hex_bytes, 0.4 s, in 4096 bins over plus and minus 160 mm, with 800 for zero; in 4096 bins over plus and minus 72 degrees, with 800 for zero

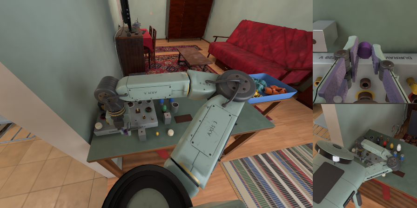R -149 449 264, 0 100 1, -98 0 -18, 19. Base. Camera 531, 0 71 70, 100 0 0

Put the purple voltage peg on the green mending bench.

88C7F69ED800800800E2F800800800
